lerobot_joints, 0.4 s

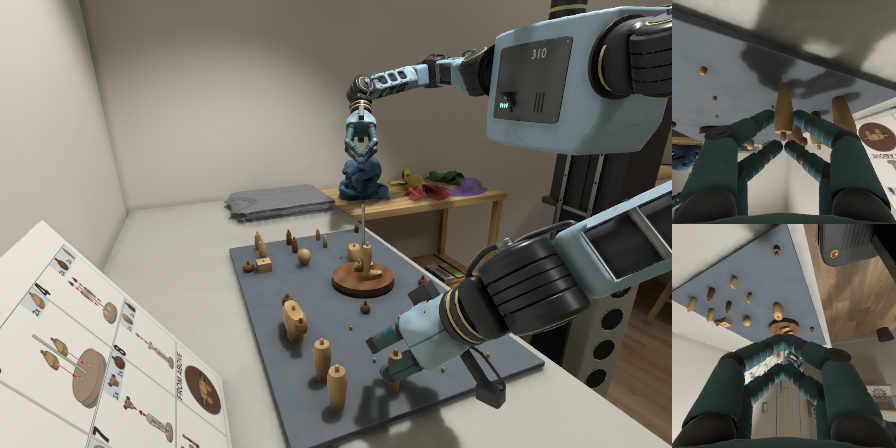R joints 60 99 -70 124 -54 56 25, 381 -263 1005, 16 65 -75, -97 24 0, 0, tips 19 -5 129, 19 5 130, -19 5 130, -19 -5 130. L joints 68 74 -100 90 -43 35 9, 495 309 846, 35 -60 -72, 86 51 0, 15, tips 19 15 131, 19 -16 131, -19 -9 128, -19 8 128. Torso joints 720. Base. Camera 634 685 1165, -18 -93 -34, -98 19 -2
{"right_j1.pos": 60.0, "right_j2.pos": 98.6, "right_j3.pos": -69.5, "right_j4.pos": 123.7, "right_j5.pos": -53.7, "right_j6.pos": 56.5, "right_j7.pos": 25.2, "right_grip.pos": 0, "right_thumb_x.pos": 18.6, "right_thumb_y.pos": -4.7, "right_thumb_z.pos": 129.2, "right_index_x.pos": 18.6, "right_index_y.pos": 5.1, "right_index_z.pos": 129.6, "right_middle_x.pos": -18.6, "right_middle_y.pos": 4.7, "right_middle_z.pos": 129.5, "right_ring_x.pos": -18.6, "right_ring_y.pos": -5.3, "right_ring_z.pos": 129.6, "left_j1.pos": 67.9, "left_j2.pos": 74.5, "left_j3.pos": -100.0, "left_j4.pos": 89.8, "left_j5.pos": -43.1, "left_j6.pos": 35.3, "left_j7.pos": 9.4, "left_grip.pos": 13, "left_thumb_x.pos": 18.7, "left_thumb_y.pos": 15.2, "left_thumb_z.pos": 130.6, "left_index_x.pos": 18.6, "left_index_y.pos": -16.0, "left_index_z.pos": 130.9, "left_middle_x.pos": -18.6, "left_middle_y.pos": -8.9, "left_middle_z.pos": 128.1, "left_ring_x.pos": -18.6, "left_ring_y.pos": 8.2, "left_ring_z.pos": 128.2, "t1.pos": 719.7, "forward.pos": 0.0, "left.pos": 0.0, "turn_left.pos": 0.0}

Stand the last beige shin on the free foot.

{"right_j1.pos": 60.0, "right_j2.pos": 98.6, "right_j3.pos": -69.5, "right_j4.pos": 123.7, "right_j5.pos": -53.7, "right_j6.pos": 56.5, "right_j7.pos": 25.1, "right_grip.pos": 0, "right_thumb_x.pos": 18.6, "right_thumb_y.pos": 12.2, "right_thumb_z.pos": 119.2, "right_index_x.pos": 18.6, "right_index_y.pos": -20.3, "right_index_z.pos": 113.1, "right_middle_x.pos": -18.6, "right_middle_y.pos": -21.2, "right_middle_z.pos": 112.1, "right_ring_x.pos": -18.6, "right_ring_y.pos": 20.2, "right_ring_z.pos": 113.1, "left_j1.pos": 69.5, "left_j2.pos": 75.7, "left_j3.pos": -100.0, "left_j4.pos": 91.4, "left_j5.pos": -44.9, "left_j6.pos": 36.1, "left_j7.pos": 11.8, "left_grip.pos": 0, "left_thumb_x.pos": 18.7, "left_thumb_y.pos": 9.6, "left_thumb_z.pos": 128.8, "left_index_x.pos": 18.6, "left_index_y.pos": -7.0, "left_index_z.pos": 127.9, "left_middle_x.pos": -18.6, "left_middle_y.pos": -7.7, "left_middle_z.pos": 127.9, "left_ring_x.pos": -18.6, "left_ring_y.pos": 7.2, "left_ring_z.pos": 128.1, "t1.pos": 719.7, "forward.pos": -0.1, "left.pos": 0.0, "turn_left.pos": 0.0}
